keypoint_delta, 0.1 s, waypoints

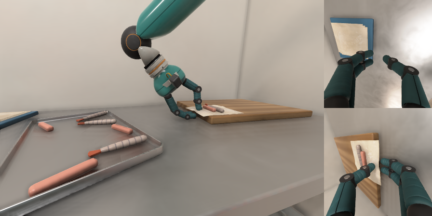R 94 83 366, 66 73 14, -72 68 -16, 12, tips 0 -15 145, 12 14 146, -12 14 147. L -430 19 188, -8 97 23, 29 24 -93, 21, tips 0 20 145, 12 -18 147, -12 -18 147. Base. Head -18 12. Camera 957, 0 21 98, 100 0 0

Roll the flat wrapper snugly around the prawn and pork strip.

R501501500503497502497503500t500500499i500501500m500501499 L500500500502500500502500500t500500500i500500500m500500500 B500500500
